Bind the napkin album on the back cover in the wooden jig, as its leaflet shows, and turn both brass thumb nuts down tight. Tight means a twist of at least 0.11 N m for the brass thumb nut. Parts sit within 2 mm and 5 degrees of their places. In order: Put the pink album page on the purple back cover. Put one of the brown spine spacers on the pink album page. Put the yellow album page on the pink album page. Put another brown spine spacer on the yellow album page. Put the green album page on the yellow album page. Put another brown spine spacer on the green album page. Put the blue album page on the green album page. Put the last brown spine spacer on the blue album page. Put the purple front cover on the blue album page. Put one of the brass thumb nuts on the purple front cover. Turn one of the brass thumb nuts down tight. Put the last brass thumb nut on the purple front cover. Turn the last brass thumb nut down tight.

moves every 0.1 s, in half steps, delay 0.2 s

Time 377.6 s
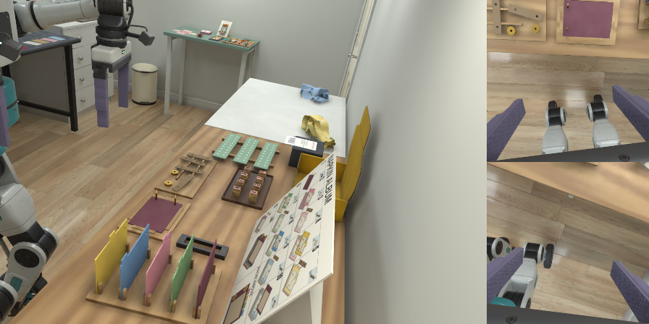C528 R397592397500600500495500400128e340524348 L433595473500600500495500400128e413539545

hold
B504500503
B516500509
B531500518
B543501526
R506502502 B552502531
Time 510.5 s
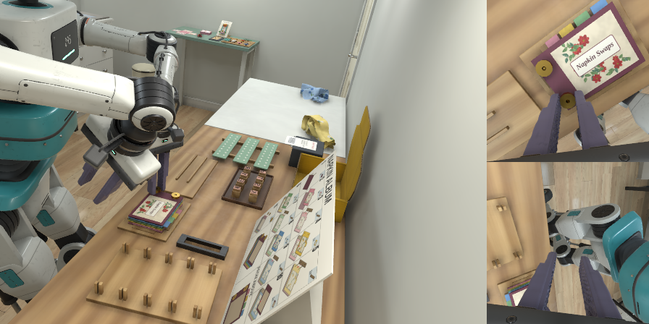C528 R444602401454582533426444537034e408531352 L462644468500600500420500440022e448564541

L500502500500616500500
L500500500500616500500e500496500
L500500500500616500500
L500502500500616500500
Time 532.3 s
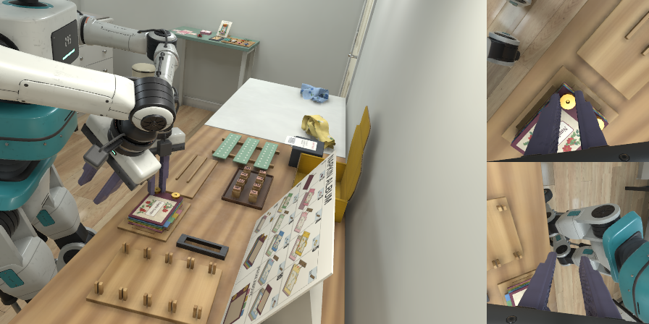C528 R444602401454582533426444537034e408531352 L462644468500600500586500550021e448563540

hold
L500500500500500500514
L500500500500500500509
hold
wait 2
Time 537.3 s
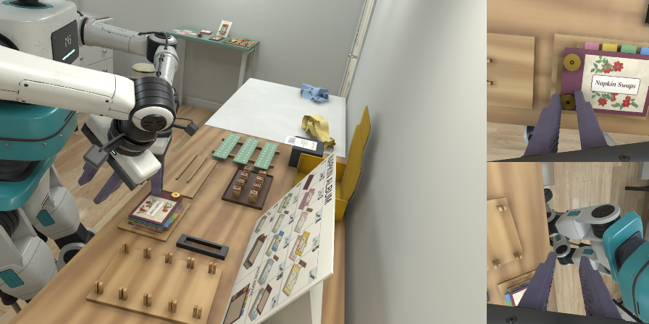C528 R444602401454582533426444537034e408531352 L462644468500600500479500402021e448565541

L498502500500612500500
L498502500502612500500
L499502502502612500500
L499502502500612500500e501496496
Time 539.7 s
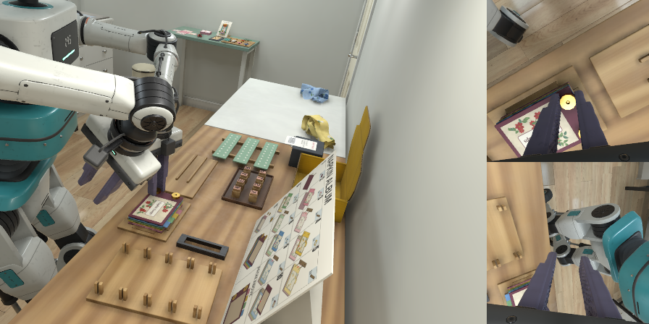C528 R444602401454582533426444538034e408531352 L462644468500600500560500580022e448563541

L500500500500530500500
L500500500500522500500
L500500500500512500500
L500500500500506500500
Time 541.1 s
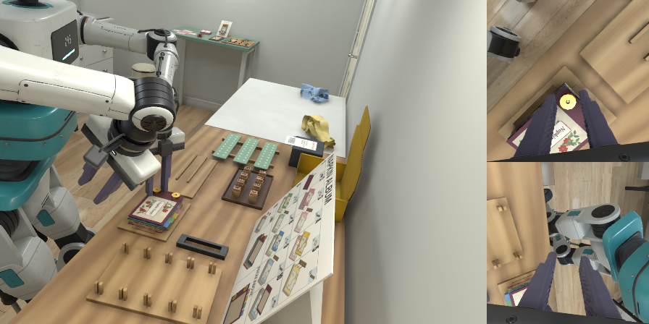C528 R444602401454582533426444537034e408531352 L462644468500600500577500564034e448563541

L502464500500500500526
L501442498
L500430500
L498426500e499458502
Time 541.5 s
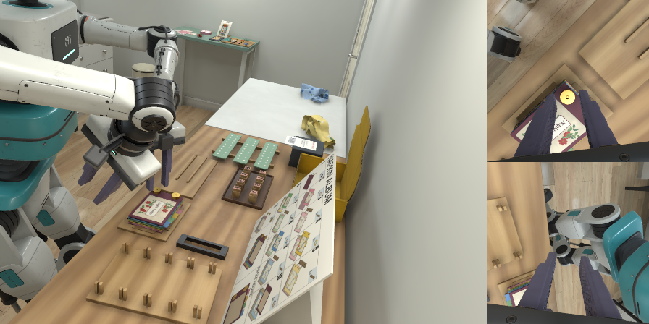C528 R444602401453582533426443537034e408531352 L462636468500600500577500564034e448559541

L500438500e498458499
L500458500e498478500
L500476500e500492498
Le500494498
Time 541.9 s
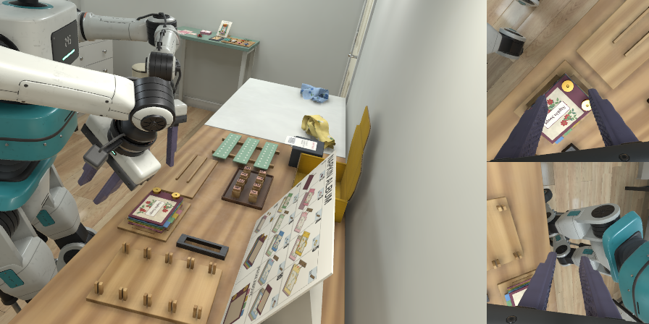C528 R444602401454582533426443537034e408531352 L462623468501600500577500564060e448551542

hold
hold
hold
hold
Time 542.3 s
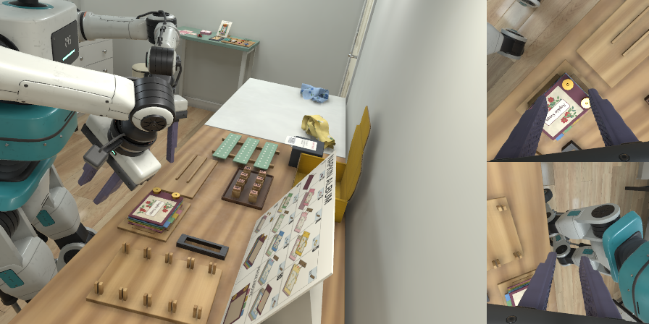C528 R444602401454582533426443537034e407531352 L462622468500600500577500564060e447550542

hold
hold
hold
hold
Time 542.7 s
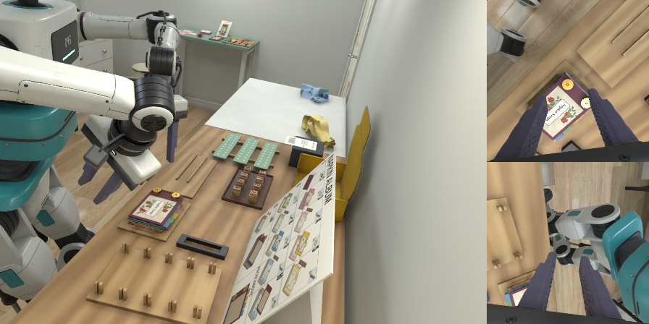C528 R444602401454582533426444537034e407531352 L462622468500600500577500564060e447550542

hold
hold
hold
hold
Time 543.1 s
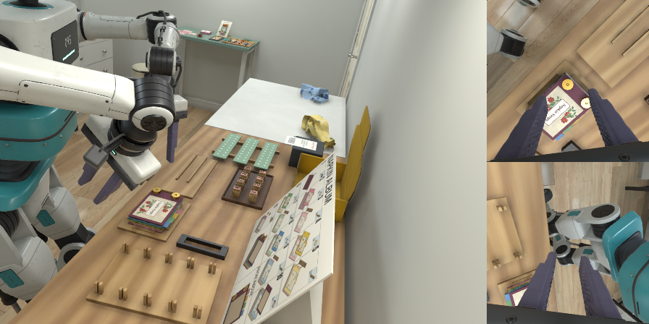C528 R444602401454582533426444537034e407531352 L462622468500600500577500564060e447551542

done
